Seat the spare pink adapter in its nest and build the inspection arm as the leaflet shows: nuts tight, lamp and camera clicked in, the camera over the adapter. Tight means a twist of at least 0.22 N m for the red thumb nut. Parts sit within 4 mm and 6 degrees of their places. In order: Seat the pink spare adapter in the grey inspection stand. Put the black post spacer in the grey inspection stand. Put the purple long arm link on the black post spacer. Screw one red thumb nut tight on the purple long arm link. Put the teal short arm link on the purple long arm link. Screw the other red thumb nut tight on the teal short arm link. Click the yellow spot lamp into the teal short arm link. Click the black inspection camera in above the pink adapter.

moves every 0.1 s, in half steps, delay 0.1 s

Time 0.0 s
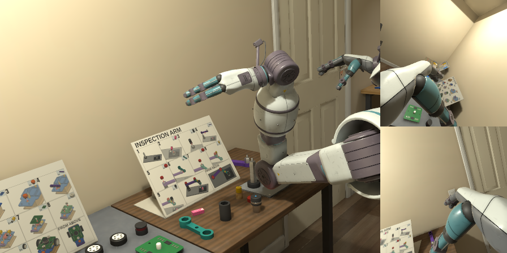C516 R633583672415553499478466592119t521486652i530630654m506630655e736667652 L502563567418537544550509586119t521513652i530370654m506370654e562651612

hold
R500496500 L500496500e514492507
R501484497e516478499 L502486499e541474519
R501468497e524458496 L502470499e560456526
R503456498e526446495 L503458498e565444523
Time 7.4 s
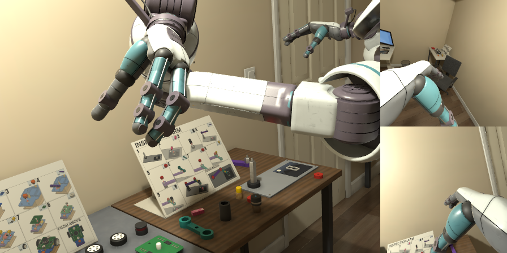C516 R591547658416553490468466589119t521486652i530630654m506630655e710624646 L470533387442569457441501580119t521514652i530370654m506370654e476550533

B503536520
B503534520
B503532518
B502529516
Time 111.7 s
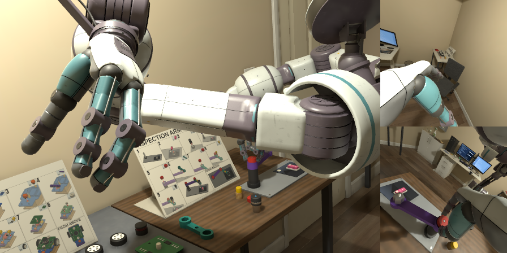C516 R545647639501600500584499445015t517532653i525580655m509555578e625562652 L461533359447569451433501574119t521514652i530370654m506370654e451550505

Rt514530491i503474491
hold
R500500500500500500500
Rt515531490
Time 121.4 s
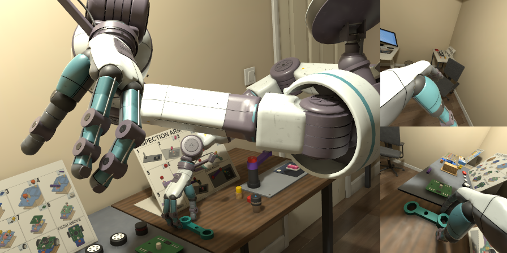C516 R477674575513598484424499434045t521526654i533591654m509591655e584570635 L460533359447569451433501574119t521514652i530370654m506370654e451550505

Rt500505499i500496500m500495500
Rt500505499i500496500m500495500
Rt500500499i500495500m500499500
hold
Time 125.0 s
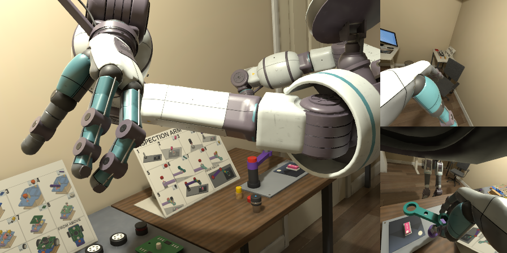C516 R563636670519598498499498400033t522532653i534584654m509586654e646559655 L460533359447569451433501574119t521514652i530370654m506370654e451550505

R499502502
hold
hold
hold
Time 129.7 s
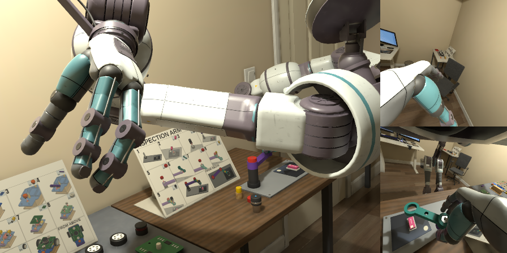C516 R564648671521598497494498400053t521522653i533595655m509595654e646565655 L460533359447569451433501574119t521514652i530370654m506370654e451550505

R500460500
R500458500
R500468500
R500484500
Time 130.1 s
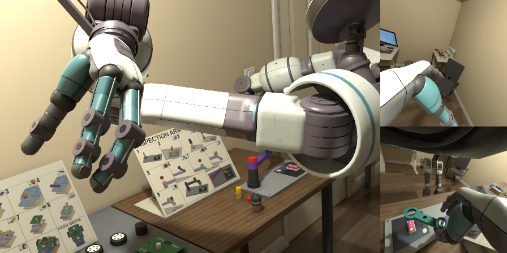C516 R564640671521598497494498400053t521522653i533595655m509595654e647561655 L460533359447569451433501574119t521514652i530370654m506370654e451550505

hold
hold
hold
Rt500496501i499505501m499494498
Rt500485502i496516502m498479486
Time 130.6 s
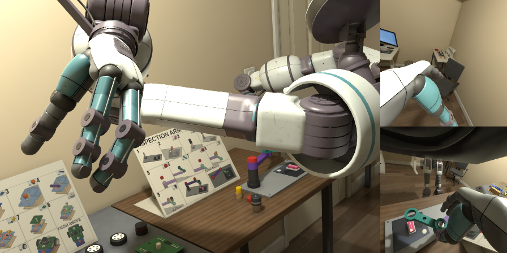C516 R564640671521598497494498400053t521522653i533595655m509595654e647561655 L460533359447569451433501574119t521514652i530370654m506370654e451550505

Rt500478501i492526500m498464465
Rt500471498i492523498m500469453
Rt500478497i492518496m501482456
Rm501494478
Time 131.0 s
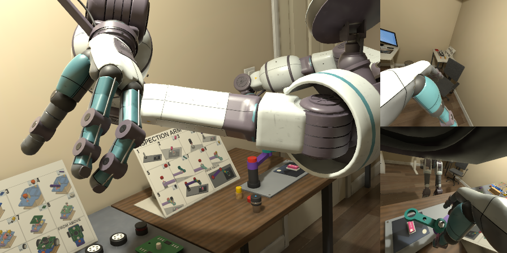C516 R564640671521598497494498400075t521494654i525622655m507557611e647561655 L460533359447569451433501574119t521514652i530370654m506370654e451550505

Rm501497491
Rm500500496
hold
Rm500501498
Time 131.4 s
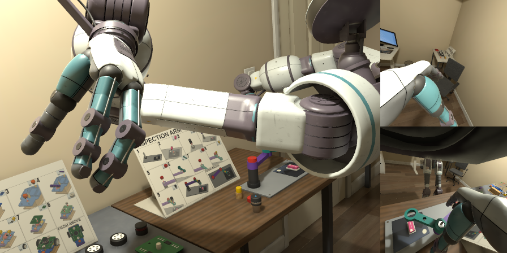C516 R564640671521598497494498400085t521486652i521629653m508554594e647561655 L460533359447569451433501574119t521514652i530370654m506370654e451550505

hold
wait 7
R495490485499490502500t500507502i500491502
R489480468499480502500t500511502i500487502e490480498
R479474444500466504500t500513501i500486501
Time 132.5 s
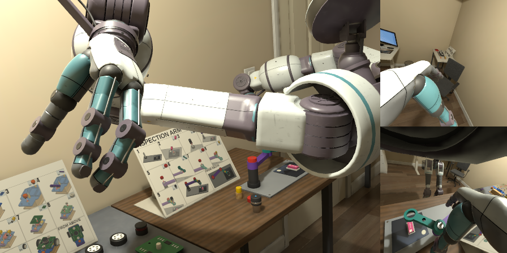C516 R563638668520598498502497400075t521492653i522621655m508555593e646559655 L461532359447569451433501574119t521514652i530370654m506370654e451550505

R473476427500456504500t500511500i500489500
R471482417500452504500t500509499i500490500
R473488418498452506500t500509500i500490500
R472496420496452505500t500510500i500489500
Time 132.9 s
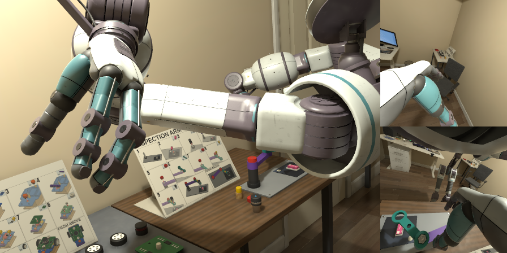C516 R558634652515599504535499406054t522506653i522607655m508555593e641556654 L460533359447569451433501574119t521514652i530370654m506370654e451550505

R472502420496452505500t500511500i500489500e455492495
R471508417496452505500t500510500i500495500e451492493
R472510415496452505500t500499500i500499500
R473518418497452503500t500505500i500492500m500500498
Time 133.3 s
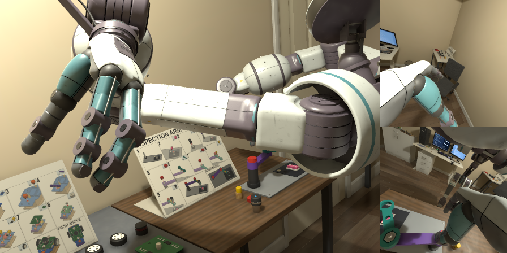C516 R551635634509599506566498425040t522516653i522598655m508555593e632555653 L460533359447569451433501574119t521514652i530370654m506370654e451550505

R473524422497452503500t500499500i500499500m500500499
R472534424494454504500t500504500i500499500m500500501
R473540427494454504500t500503500m500500501
R475550434495452502500e438506484
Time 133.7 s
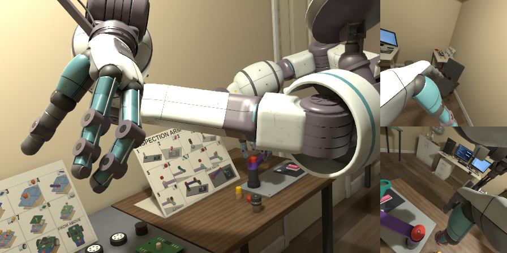C516 R546642618504600505588499452036t521518653i522596655m508554593e619558651 L460533359447569451433501574119t521514652i530370654m506370654e451550505

R476556441495452502500e430486476
R480566453495452502500e437502479
R484572465495452502500e448524484
R491576479495456502500e463536490
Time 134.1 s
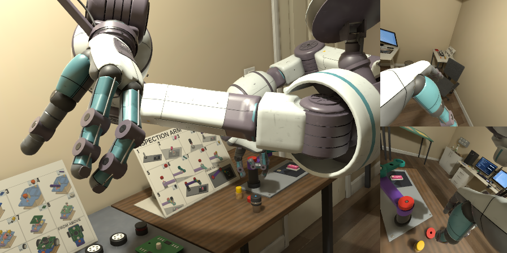C516 R541656607502600502599498487035t521520653i522596655m508554593e606560646 L460533359447569451433501574119t521514652i530370654m506370654e451550505

R492564493495462502500e475530492
R498554499497470501500e481524493
R497536501497480501500
R497516501499490502500
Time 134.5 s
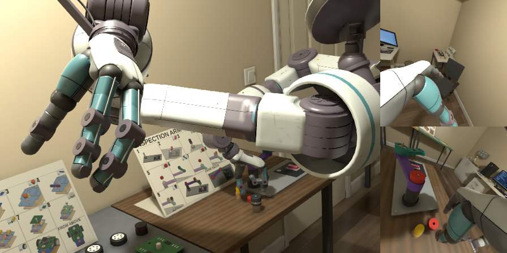C516 R540667606501600499600499510035t521520653i522596655m508554593e601565645 L460532359447569451433501574119t521514652i530370654m506370654e451549505

hold
hold
R502500501
hold
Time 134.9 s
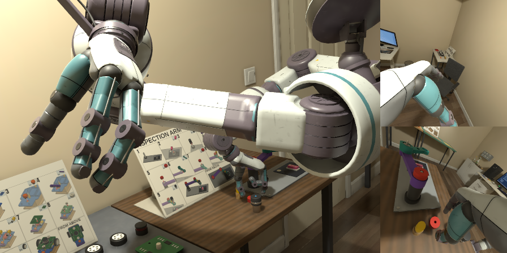C516 R540668606500600500599500511035t521520653i522596655m508554593e601565645 L460533359447569451433501574119t521514652i530370654m506370654e451550505

hold
hold
R498510506t500503500i500497500
R497522512
R496530516t500512498i501488498m500500497
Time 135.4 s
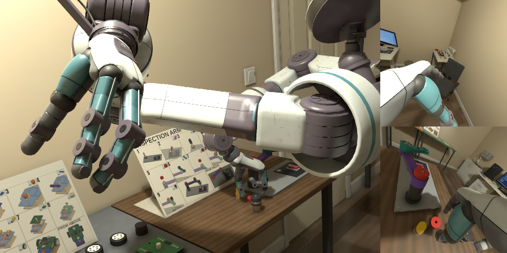C516 R540670607500600500599500511032t522522653i522594655m508554593e601567645 L460533359447569451433501574119t521514652i530370654m506370654e451549505

R495530517t500502500i500498500m500500501
R497524514t500505499i500494499m500500499
R499514508t500496501i499504501m500500502
R499506502
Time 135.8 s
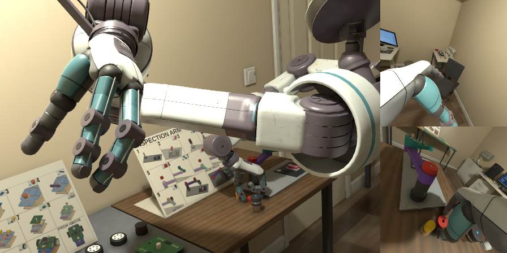C516 R539675610500600499599500511024t521527653i522588654m508554592e601570645 L460533359447569451433501574119t521514652i530370654m506370654e451549505

Ri499504501
Rt500497500i499504500
Ri499504500
Rt500502500i500500501
Rt500504500i500497500
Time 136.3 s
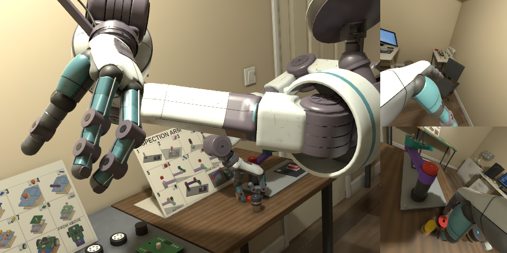C516 R539675610500600500599500511027t521525653i522590654m508554593e601569645 L460533359447569451433501574119t521514652i530370654m506370654e451550505

Ri500496500
Rt500504500i501495500
Rt500504500
Ri501495500
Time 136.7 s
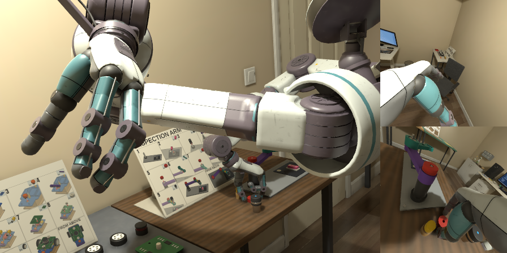C516 R539675610501600500599499511021t522530653i522589655m508554593e601569645 L460533359447569451433501574119t521514652i530370654m506370654e451550505

Rt500504500i501494500
Ri501493500
Rt500503500
Rt500503500i501491499
Rt500499500i501495499
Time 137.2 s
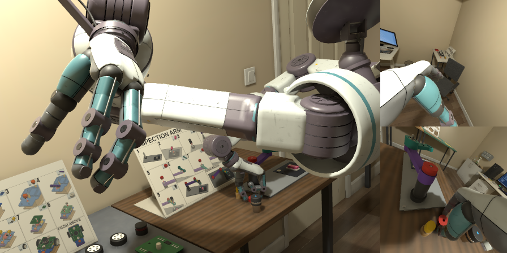C516 R539675610501600500599499511017t522533653i522587656m508554593e601569645 L461533359447569451433501574119t521514652i530370654m506370654e451550505

Rt500502499i501492498m500500499
Rt500506499i501489498m500499496
Rt500509498
R500504500m500500496
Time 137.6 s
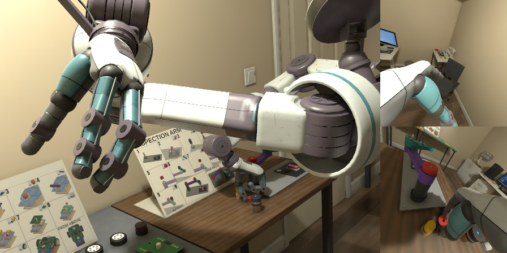C516 R539675610501600500599499511016t521533653i523584655m509554591e601569645 L460533359447569451433501574119t521514652i530370654m506370654e451549505

R500496500499498502500t501508498i501490498m500500496
R500482500499494502500m500500496
R501454503501476503500m500500496
R503428508502460501500
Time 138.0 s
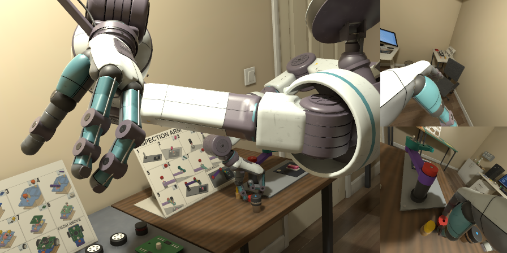C516 R539672610500600500599500515015t521533653i523584655m509554586e602566645 L460533359447569451433501574119t521514652i530370654m506370654e451550505

R506416511500450500500m500500496
R509418516501448498500e523426503
R513422527501448498500i501491498m500500496e527410498
R514424536501448498500e535394493 Le501496503
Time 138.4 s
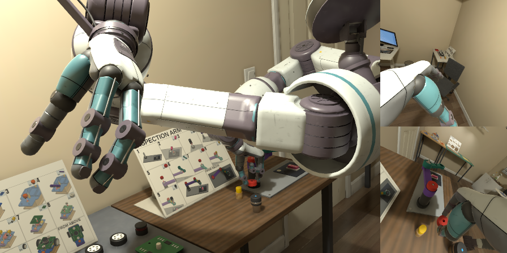C516 R541655613500600500587500550015t521533653i523584655m509554581e606550645 L460533359447569451433501574119t521514652i530370654m506370654e451550505

R515424543500448500500m500501498e550398494
R523434544501448498500
R522432552502448501500
R527444556500448500500
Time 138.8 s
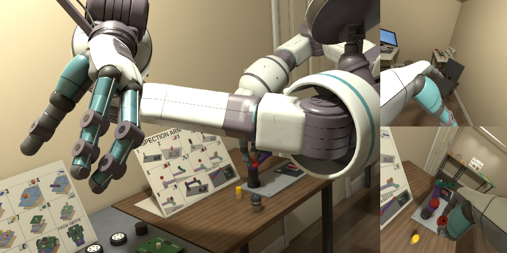C516 R544640623500600500561500579016t521533653i523584655m509555579e620533645 L460533359447569451433501574119t521514652i530370654m506370654e452549506

R527448562500448500500e609472514
R529452568502448501500e620484514
R532460571502446501500 Le497506497
R534466572500446500500
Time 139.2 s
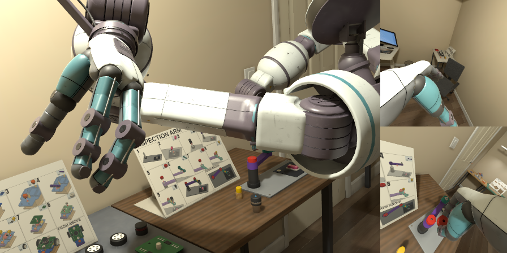C516 R550629636500600500526500597016t521533653i523583655m509555579e644528648 L460533359447569451433501574119t521514652i530370654m506370654e451549505

R533474574500448500500
R532482575501448503500e634530500
R533494578501448503500e634554500
R534504581499448502500e633572497
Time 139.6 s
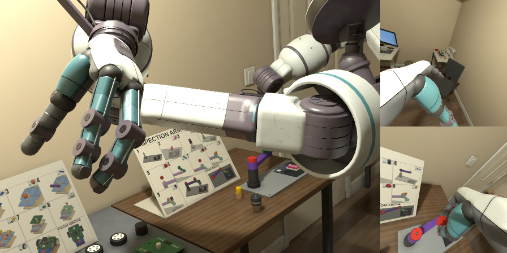C516 R557624652501600501487499599016t521533653i523583655m509555579e671533648 L460533359447569451433501574119t521514652i530370654m506370654e451550505

R533522578499448502500e615574492
R530538570501448503500e596558487
R524552553501452503500e570546487
R514558536499458502500e549536492
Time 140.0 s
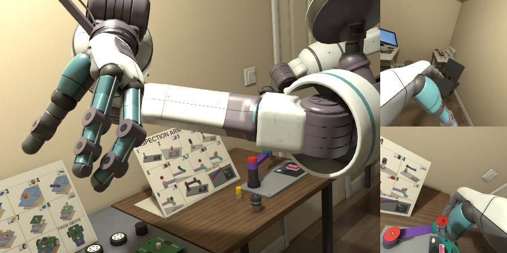C516 R563629668501600501450499587016t521533653i523584655m509555579e691545646 L461532359447569451433501574119t521514652i530370654m506370654e451550505

R506552517499468502500
R501538507499478502500t502508499m500501499
R501520503499488502500
hold
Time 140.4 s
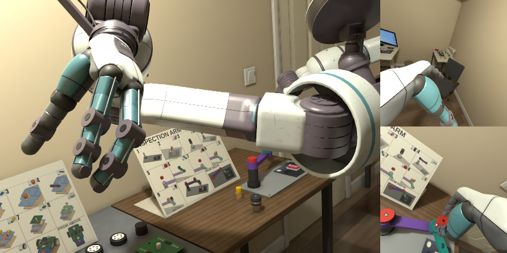C516 R565638671500600501433499574016t522533653i523583655m509555579e694549645 L460533359447569451433501574119t521514652i530370654m506370654e451550505

hold
hold
R498502499499500502500
hold
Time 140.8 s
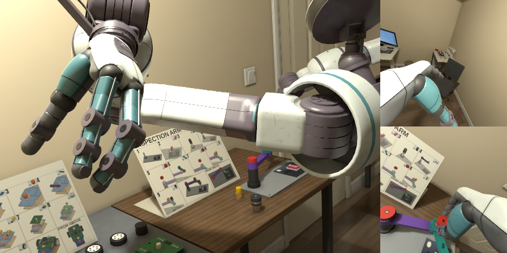C516 R565638671500600501432499573016t522533653i523583655m509556578e695550645 L460533359447569451433501574119t521514652i530370654m506370654e451550505

R500500500
hold
hold
R499502497498500499500
R499506497
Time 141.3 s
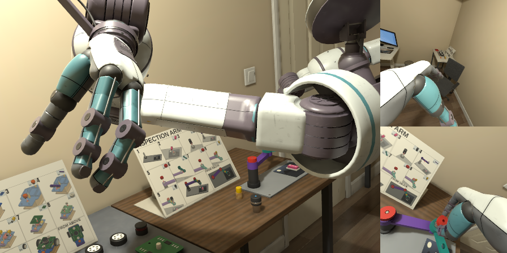C516 R565638671499600501432499573016t522533653i523583655m509556578e695550645 L460533359447569451433501574119t521514652i530370654m506370654e451550505

R499508497497500497500
R499508497
R498508499
R500510500
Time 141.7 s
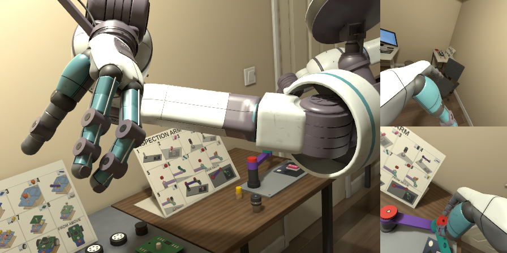C516 R564640670501600499432501573016t522533653i523583655m509556578e693550646 L460533359447569451433501574119t521514652i530370654m506370654e451550505

R500512500
R501512498
R501508498
R500504500
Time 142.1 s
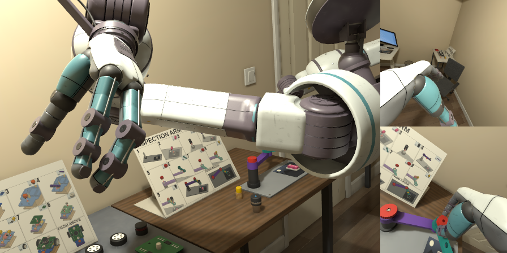C516 R564642670501600499432501573016t522533653i523583655m509556578e693551646 L460533359447569451433501574119t521514652i530370654m506370654e451550505

R500504500
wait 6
R503504499t500504499i500496499
R504506495t501500500i500499500
R507508494t500499500i500501500
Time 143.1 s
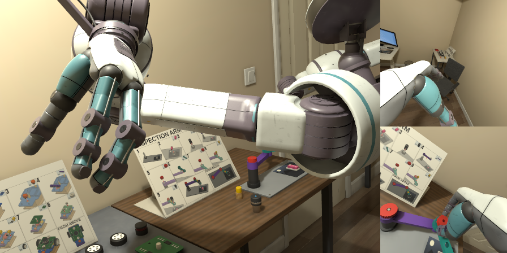C516 R564642670501600499432501573016t522533653i523584655m509556578e693551646 L460533359447569451433501574119t521514652i530370654m506370654e451550505

R507510494499500502500t500498500
R507510494t500498500
R511506494t500498500i500498499e514518497
R538506498t500495500i500501499m500500501e545528486
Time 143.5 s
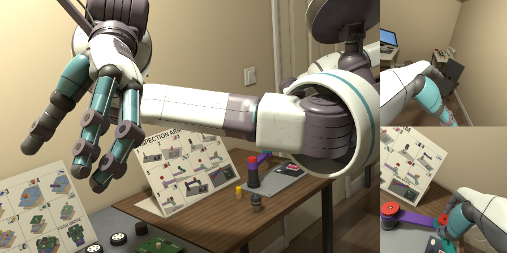C516 R565643669499600499432500573020t522531653i522589656m509556578e695553645 L460533359447569451433501574119t521514652i530370654m506370654e451550505

R561506499t500492500i500503499m500499507
R562504475t499492500i500500499
R541498447i500497499m500500507
R498498435i501494499m500500507
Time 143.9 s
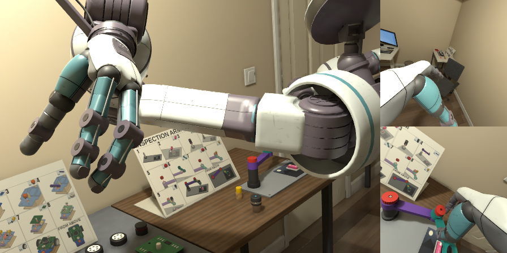C516 R576644667499600499433500574033t522524653i521600655m509555584e707558640 L461532360447569451433501574119t521514652i530370654m506370654e451550505

R456498439i501491499m500500507
R432500477501498498500i500498500e432480531
R432504518
R463502554i499504501m500500501
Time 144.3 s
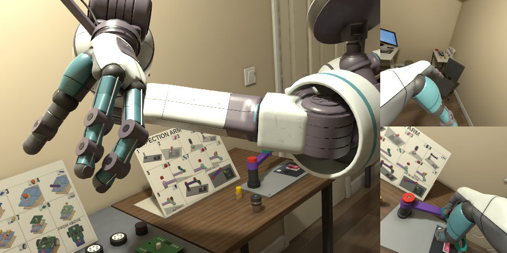C516 R568643658499600500432500574029t521522653i522588654m509555592e696555645 L460533358447569451433501574119t521514652i530370654m506370654e451550505

R504504566i499504501
R544500550
R569500521i499502500
R562500480e561508471
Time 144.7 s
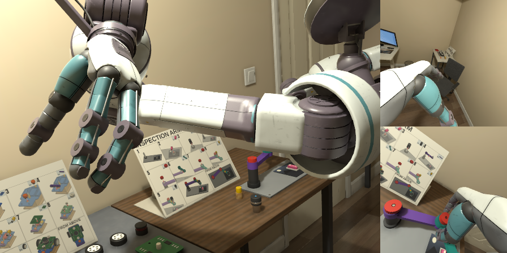C516 R570644669500600499432501574033t521522653i521596655m509555592e702557643 L460533359447569451433501574119t521514652i530370654m506370654e451550505

R537500446i500497499
R493498437i500496500
R456500443i501494500
R432500477i500499500
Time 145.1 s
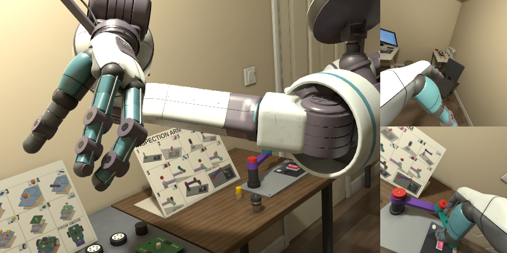C516 R575643660499600500433500574030t521522653i522590654m509555592e704557642 L461532359447569451433501574119t521514652i530370654m506370654e451550505

R432504518e428480529
R463502554i499505500
R504500566
R546500553i498509501
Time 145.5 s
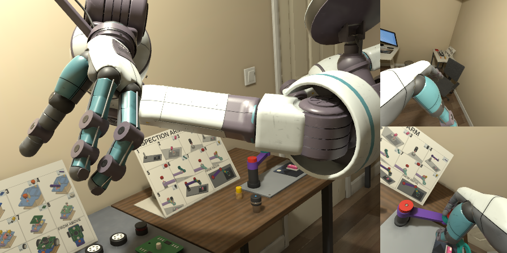C516 R564644663500600499432501573027t521522653i524586654m509555592e695555646 L460533359447569451433501574119t521514652i530370654m506370654e451550505

R571502527i497507501
R565502483i498500500
R538500448i499496500e538508481
R493498437i500495500e497494501
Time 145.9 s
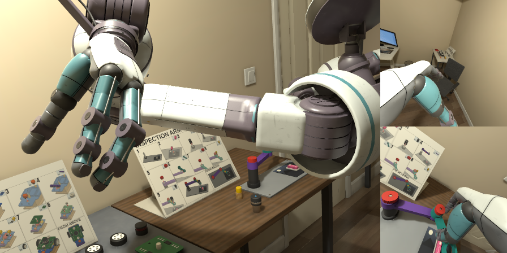C516 R576644666499600499433500574034t521522653i521600655m509555592e707558640 L461532360447569451433501574119t521514652i530370654m506370654e451550505

R454498443i500492500
R431500474i500498500
R431502517
R464504552i499504500
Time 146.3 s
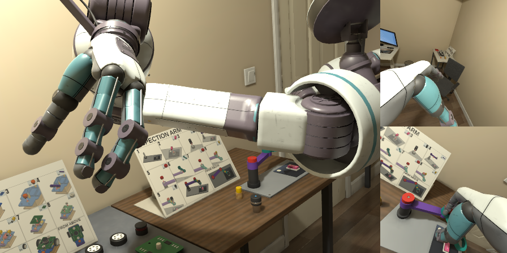C516 R568643658499600500433500574029t521522653i522589655m509555592e696556645 L460533358447569451433501574119t521514652i530370654m506370654e451550505

R503502568i499504500e498496499
R546502553i498507500e539502483
R570502524i498504500e568510471
R564500481e563516472
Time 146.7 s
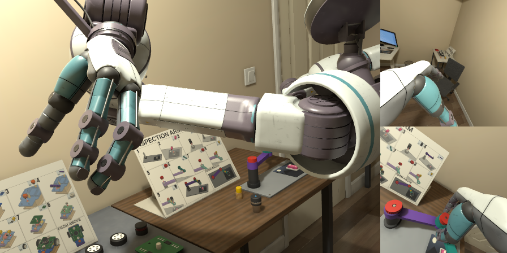C516 R570644669500600499432500573033t521522653i521598655m509555592e702556643 L460533359447569451433501574119t521514652i530370654m506370654e451550505

R538498448i500496500e541510480
R493498437i500495499e497496501
R454500443i500494499
R431500479
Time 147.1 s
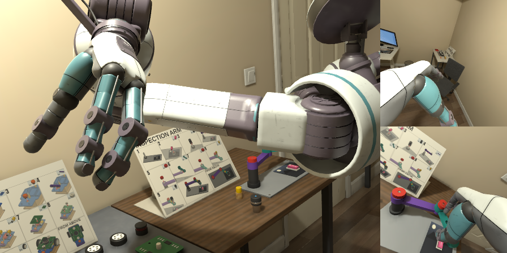C516 R575644660499600500433500574030t521522653i522591654m509555592e704557642 L461532359447569451433501574119t521514652i530370654m506370654e451550505

R433502521
R466502553i499504501
R505502567
R544500550i498505501e539504483
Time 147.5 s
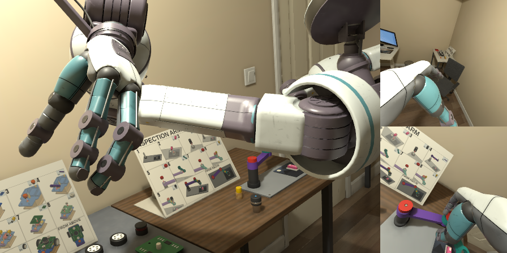C516 R564644664500600499432501573030t521522653i522590654m509555592e695555646 L460533359447569451433501574119t521514652i530370654m506370654e451550505

R567502521e561506473
R562500480
R536500448i500496500
R493498437i500494499
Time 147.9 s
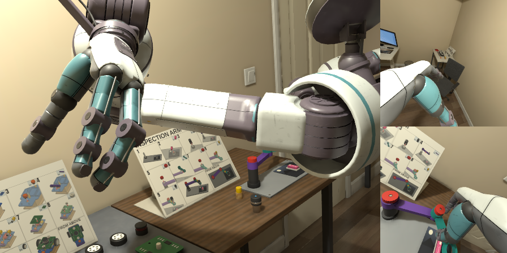C516 R576644666499600499433500574034t521522653i521599655m509555592e707558640 L461532360447569451433501574119t521514652i530370654m506370654e451550505

R454498443i501491499
R426498464i502483499e432482531
R426500503i501489499e430482530
R461500544t500501500e464490514
